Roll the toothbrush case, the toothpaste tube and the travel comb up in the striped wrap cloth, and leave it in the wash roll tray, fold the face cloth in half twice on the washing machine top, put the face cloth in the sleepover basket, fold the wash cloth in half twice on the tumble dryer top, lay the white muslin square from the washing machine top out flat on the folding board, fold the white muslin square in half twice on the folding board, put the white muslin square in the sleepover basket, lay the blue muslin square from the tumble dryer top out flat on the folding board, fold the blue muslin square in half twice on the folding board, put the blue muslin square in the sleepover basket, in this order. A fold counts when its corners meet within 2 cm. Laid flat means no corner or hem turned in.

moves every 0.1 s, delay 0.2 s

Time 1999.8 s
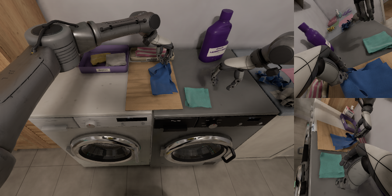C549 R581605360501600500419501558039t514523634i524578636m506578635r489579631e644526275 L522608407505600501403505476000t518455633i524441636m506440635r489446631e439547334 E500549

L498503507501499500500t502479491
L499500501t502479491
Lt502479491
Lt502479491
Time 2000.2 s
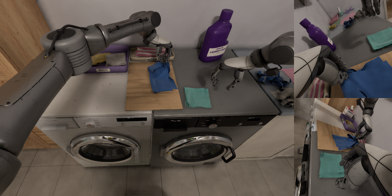C549 R581605360501600500419501558039t514523634i524578636m506578635r489579631e644526275 L522610412505600501404505474000t518455633i524441636m506440635r489446631e446550334 E500549

Lt502479491
Lt502479491
Lt502479491
L498498497t502479491
Lt502479491
Lt502479491
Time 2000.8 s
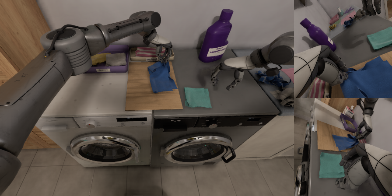C549 R581605360500600500419500558039t514523634i524578636m506578635r489579631e644526275 L522610412505600502404505474000t518455633i524441636m506440635r489446631e446550334 E500549

Lt502479491
Rr500499500 Lt502479491
R490501499501502500500 Lt502479491
R477503498501504500500i500499500 Lt502479491
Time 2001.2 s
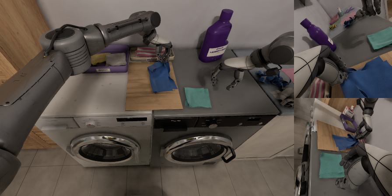C549 R581605360501600500419500558039t514523634i524578636m506578635r489579631e644526275 L522609412505600502404505474000t518455633i524441636m506440635r489446631e446550334 E500549

R468505497501505500500t500501500m501499500 L498499498500500500500t502479491
R466506498501506501500t500500501 Lt502479491
R466507498501506501500t500501500i500498500m500499500r500499500 Lt502479491
R466507498501505501500i500499500 L500498497t502479491
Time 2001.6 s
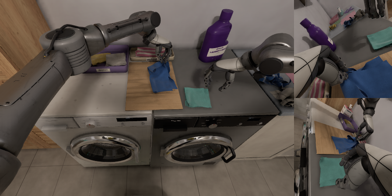C549 R571607360501600501422500563038t514523634i524577636m507578635r489579631e643528278 L522610412505600501404505474000t518455633i524441636m506440635r489446631e446550334 E500549

R466506498501505501500t500502500m500499500r500498500 Lt502479491
R466506498501506501500t500501500i500499500r500499500 Lt502479491
R467506498502506501500t500502500i500498500r500499500 L498499498t502479491
R467507498501506501500t500501500i500499500 Lt502479491
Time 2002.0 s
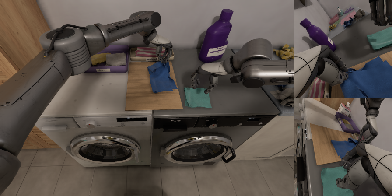C549 R557610360500600501428499569036t514525634i524576636m507577635r489577631e640533285 L522609412504600501404505474000t518455633i524441636m506440635r489446631e446550334 E500549

R467508499501506501500t500501500m500499500r500499500e486519523 Lt502479491
R468511500501506501500i501500500e485521523 Lt502479491
R469512501501506500500t500501500m500498500r500499500 Lt502479491
R469512500500506500500i500499500m500499500 Lt502479491
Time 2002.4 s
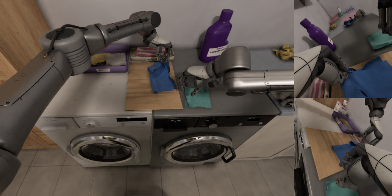C549 R544614360499600503434497575034t514526634i524575636m507576635r489576631e636541293 L522610412504600501404505474000t518455633i524441636m506440635r489446631e446550334 E500549

R468512500500506500500t500503500i500498500r500499500 Lt502479491
R468512501501507500500t500501500i500499500m500499500 Lt502479491
R476509501501505500500 Lt502479491
R488504499 Lt502479491
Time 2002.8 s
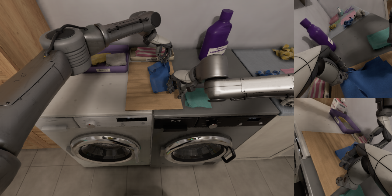C549 R531619360499600502442497581030t515528634i525573636m507575635r489575631e628551303 L522610412504600501404505474000t518455633i524441636m506440635r489446631e446550334 E500549

Lt502479491
Lt502479491
Lt502479491
R499499500 Lt502479491
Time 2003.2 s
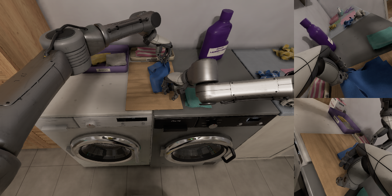C549 R527621361499600503444497583030t515527634i525573636m507574635r489575631e624556307 L522610412504600501404505474000t518455633i524441636m506440635r489446631e446550334 E500549

R500499506 L498500500500499499500t502479491
R501499515 L497502502t502479491
R502498521 L496504503500498498500t502479491
R502498522 L496504504501498498500t502479491
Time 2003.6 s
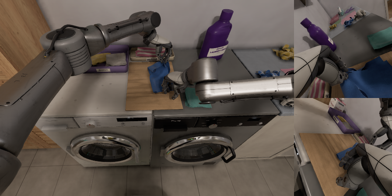C549 R527621363499600503444497583030t515527634i525573636m507574635r489575631e624556307 L522610412505600501404505473000t518455633i524441636m506440635r489446631e447550334 E500549

R502499522500500500500 L496503504501498498500t502479491
R501500521500499500500e493494507 L496503504501498498500t502479491
R501502521500498500500 L496504503501497498500t502479491
R501505520500498500500 L496504502501497499500t502479491
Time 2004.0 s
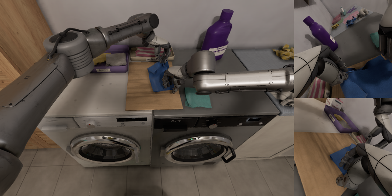C549 R528621372499600503444497583030t515527634i525573636m507574635r489575631e621555309 L521612415508600502405508471000t518455633i524441636m506440635r489446631e448552334 E500549

R501507520500498500500 L496504502501497499500t502479491
R500509519500497500500 L497505502t502479491
R499513515 L497505502500498499500t502479491
R499517509 L497505501500497499500t502479491
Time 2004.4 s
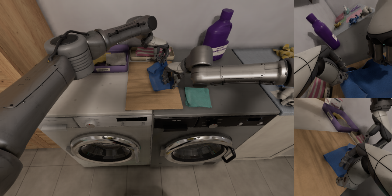C549 R529624381499600502441498581030t515527634i525573636m507574635r489575631e618553312 L520614417510599503406510467000t518455633i524441636m506440635r489446631e447554333 E500549

R499514502 L496503500501498499500t502479491
Lt502479491
Lt502479491
Lt502479491
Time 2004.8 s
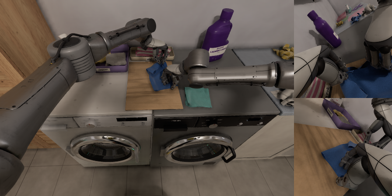C549 R529630385499600502440498580030t515527634i525574636m507574635r489575631e615556314 L519616419511599504407511465000t518455633i524441636m506440635r489446631e448556333 E500549

Lt502479491
Lt502479491
R499500499 Lt502479491
R499501499 Lt502479491
R499502499 Lt502479491
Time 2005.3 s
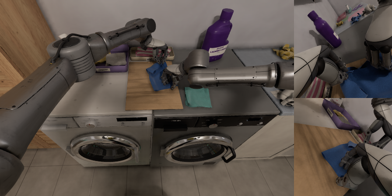C549 R529629385499600502440498580030t515527634i525574636m507574635r489575631e615557314 L519616419511599504407511465000t518455633i524441636m506440635r489446631e448556333 E500549

R499503499 Lt502479491
R499504499 Lt502479491
Lt502479491
R499503498t500501500 Lt502479491
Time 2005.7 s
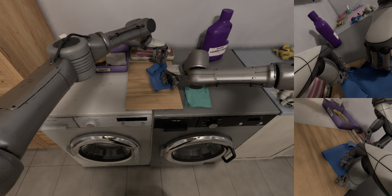C549 R529630385499600502440497580030t515527634i525573636m507574635r489575631e615557314 L519616419511599504407511465000t518455633i524441636m506440635r489446631e448556333 E500549

Lt502479491
R499502499i500501499 Lt502479491
Lt502479491
Lt502479491
Lt502479491
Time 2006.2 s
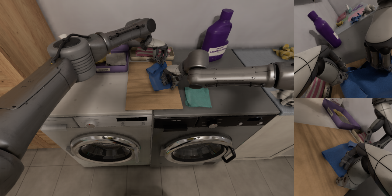C549 R529630385499600502440498580030t515527634i525574635m507574635r489575631e615557314 L519616419511599504407511465000t518455633i524441636m506440635r489446631e448556333 E500549

Ri500500501 Lt502479491
Lt502479491
Lt502479491
R499499499t500502500i500499500 Lt502479491
R499497500 Lt502479491
R499495501t500501500 Lt502479491
R499494501t500499500 Lt502479491
R498494502500499500500 Lt502479491
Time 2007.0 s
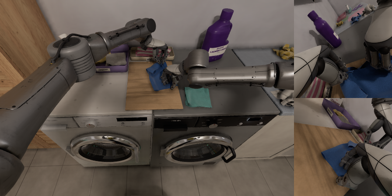C549 R529630385499600502440498580029t515529634i525574636m507574635r489575631e615557314 L519616419511599504407511465000t518455633i524441636m506440635r489446631e448556333 E500549

R497497504 Lt502479491
R496500505 Lt502479491
R497504502500500499500 Lt502479491
R499505499 Lt502479491
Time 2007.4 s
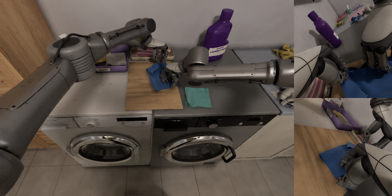C549 R528628387498600502439498579030t515528634i525573636m507574635r489575631e614556315 L519616419511599504407511465000t518455633i524441636m506440635r489446631e448556333 E500549

R500503498 Lt502479491
Lt502479491
R499500499 Lt502479491
Lt502479491
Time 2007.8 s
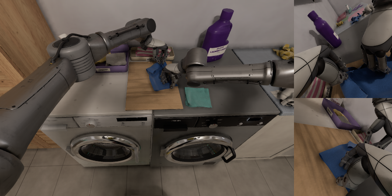C549 R528630388499600501439498579030t515528634i525573636m507574635r489575631e613557315 L519616419511599504407511465000t518455633i524441636m506440635r489446631e448556333 E500549

Lt502479491
Lt502479491
R499501499 Lt502479491
R499502499i499501500 Lt502479491
Lt502479491
R499503499 Lt502479491
Lt502479491
R499502499 Lt502479491
Ri501500500 Lt502479491
Rt500501500 Lt502479491
Rm499501500 Lt502479491
Ri500501500 Lt502479491
Lt502479491
Lt502479491
Lt502479491
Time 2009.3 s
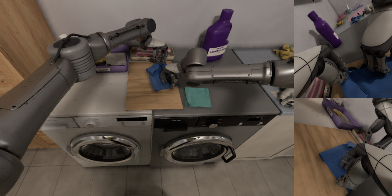C549 R528630388499600501439499579031t515527634i525574635m506574635r489575631e613557316 L519616419511599504407511465000t518455633i524441636m506440635r489446631e448556333 E500549

Rm501500501 Lt502479491
Rt500502500r499499500 Lt502479491
R499501499i500499500m501500500r499497500 Lt502479491
Rt501508498i500496499m500499499r500494500 Lt502479491
R499501500t501515496i499492498m500496498 Lt502479491
R498501500501500501500t502520494i499490497m500495498 Lt502479491
Rt501514496 Lt502479491
R499500499501500501500t500508498i500495499m500497500r500499500 Lt502479491
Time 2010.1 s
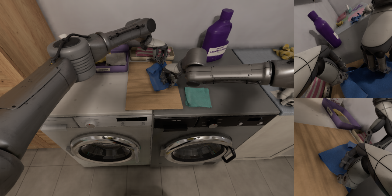C549 R528630388499600501439498579016t517538632i524568634m507571634r489569631e613557316 L519616419511599504407511465000t518455633i524441636m506440635r489446631e448556333 E500549

R499500500t499504499i500497500r500498500 Lt502479491
R498501500501500500500t499503499i500497500m500497500r500497500 Lt502479491
R498501500501500500500t499502500r500497500 Lt502479491
Rt498500500i500499500r500497500 Lt502479491
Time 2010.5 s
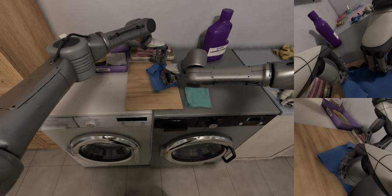C549 R527631389498600503439497579000t519548629i524562633m507567633r489567631e613558315 L519616419511599504407511465000t518455633i524441636m506440635r489446631e448556333 E500549

Rt498499501i500500501m500499501r500497500 Lt502479491
Rt498496502i500502501m500500501 Lt502479491
Rt498495502i500503501 Lt502479491
Rt498497502i500502501m500500501r500499500 Lt502479491
R499501499500501501500 Lt502479491
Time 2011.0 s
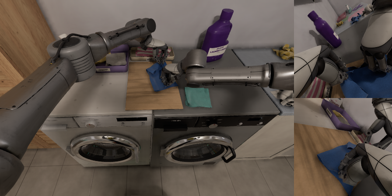C549 R527631389498600504439496579001t518546630i524561633m507565634r489563631e613559315 L519616419511599504407511465000t518455633i524441636m506440635r489446631e448556333 E500549

R499501499501501501500t499503499i500497499m500498500 Lt502479491
Rt500506498i500495499m500497500r500498500 Lt502479491
R499501500501500500500t500506498 Lt502479491
R498501500501500501500t499505498 Lt502479491
Rt499505499i499496499m500498500r500499500 Lt502479491
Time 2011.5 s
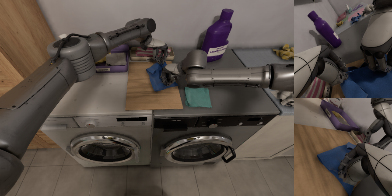C549 R527631389497600505440494580000t518548630i524560633m507563634r489562631e613560315 L519616419511599504407511465000t518455633i524441636m506440635r489446631e448556333 E500549

Rt499506499r500499500 Lt502479491
R499500499t500506498 Lt502479491
R499501499t500506497i500494498m500498499r500498500 Lt502479491
Rt500507497m500498499 Lt502479491
Rt500507498 Lt502479491
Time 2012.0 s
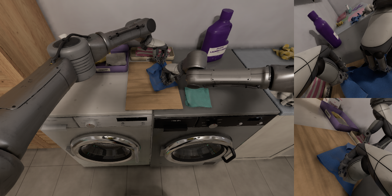C549 R527630389496600506440493580000t519549631i524560634m507561634r489560631e614560315 L519616419511599504407511465000t518455633i524441636m506440635r489446631e448556333 E500549

Rt500506498 Lt502479491
Rt500506497 Lt502479491
R499499499t500507497m500499500r500499500 Lt502479491
R498497499t500507497 Lt502479491
R496494498t500507498 Lt502479491
R495490497t500506498 Lt502479491
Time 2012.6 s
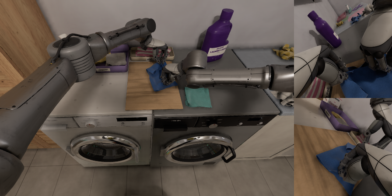C549 R527630389496600505440493580000t519549631i525559634m507559633r489558631e613560315 L519616419511599504407511465000t518455633i524441636m506440635r489446631e448556333 E500549

R495488497t500506498 Lt502479491
R496487498t500507497i498493498m500499500 Lt502479491
R496488498t500507497 Lt502479491
R496489498t498491503i500503501m500503502 Lt502479491
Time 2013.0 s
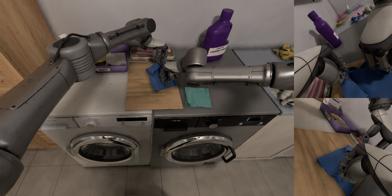C549 R525627389496600505440493580000t519550631i525560634m507559633r489557631e613559315 L519616419511599504407511465000t518455633i524441636m506440635r489446631e448556333 E500549

R500502499t499494503i501500501m500500502r500496500 Lt502479491
Rt499497503i501497501m500498502r500498500 Lt502479491
Rm500495500 Lt502479491
Ri500496500m500498500 Lt502479491
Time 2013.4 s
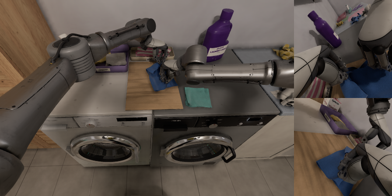C549 R525626389496600505440493580000t517544634i525561635m507560635r489555632e613557315 L519616419511599504407511465000t518455633i524441636m506440635r489446631e448556333 E500549

R499499499t501508497i499495498m500497498 Lt502479491
R499499499500498500500t501507497m500498499r500501500 Lt502479491
R499498500500492499500t500501499i499501499m500502500r500504500 Lt502479491
R500497500499488498500t499497500 Lt502479491
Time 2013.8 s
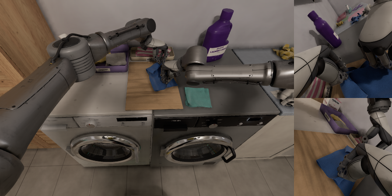C549 R525626389496600505440493580000t518546634i525556635m507556635r489555631e613558315 L519616419511599504407511465000t518455633i524441636m506440635r489446631e448556333 E500549

R499496500499486498500t499492500i500505500m500507500r500507500 Lt502479491
R499496500499486498500t499495500i500503500m500503500r500503500 Lt502479491
R499496500498487498500t499494500i500505500m500505500r500505500 Lt502479491
R499498499498487498500r500502500 Lt502479491
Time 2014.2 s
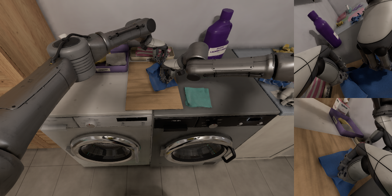C549 R525625389497600504427495568003t517541634i525560635m507560635r489561631e612552316 L519616419511599504407511465000t518455633i524441636m506440635r489446631e448556333 E500549

R497500499499486499500t499495500i500506500m500506500r500505500 Lt502479491
R496502499500485499500t500497500i500503500m500503500r500503500 Lt502479491
R496502498500485498500t499495500i500505500m500505500r500505500 Lt502479491
R496502498499487498500t499497500m500503500e488503507 Lt502479491
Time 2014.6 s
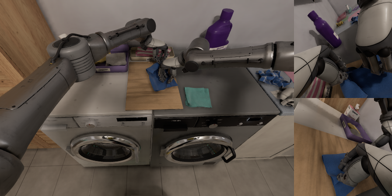C549 R525625389498600501414498552014t516536634i525565635m507566635r489566631e609546319 L519616419511599504407511465000t518455633i524441636m506440635r489446631e448556333 E500549

R497504498499491499500t499495500i500506500m500505500r500506500e491505505 Lt502479491
R497506498t499493500i500508500m500507500r500508500 Lt502479491
R499507499500499500500t499492500i500508500m500508500r500508500 Lt502479491
R499506499 Lt502479491
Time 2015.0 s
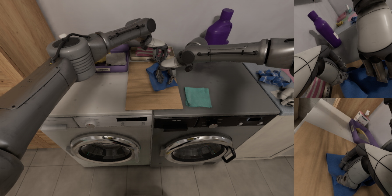C549 R524627389500600501407500537024t515531634i525571635m507571635r489572631e605546321 L519616419511599504407511465000t518455633i524441636m506440635r489446631e448555333 E500549

Lt502479491
Lt502479491
Lt502479491
Lt502479491
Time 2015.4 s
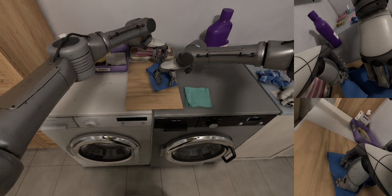C549 R524629389500600500407499537037t514524634i525578635m507578635r489578631e605548321 L519616419511599504407511465000t518455633i524441636m506440635r489446631e448555333 E500549

R500500499 Lt502479491
R500501499 Lt502479491
R499503499 Lt502479491
R499503498 Lt502479491
R499504498 Lt502479491
Ri500500501 Lt502479491
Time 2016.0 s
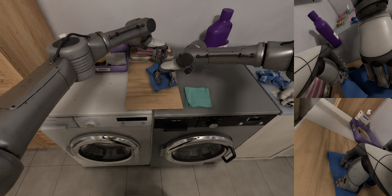C549 R524630389500600501407499537038t514524634i525578635m507577635r489578631e604548321 L519616419511599504407511465000t518455633i524441636m506440635r489446631e448556333 E500549

R499503498 Lt502479491
R499502498 Lt502479491
Rt500500501 Lt502479491
Lt502479491
Lt502479491
Ri501501500 Lt502479491
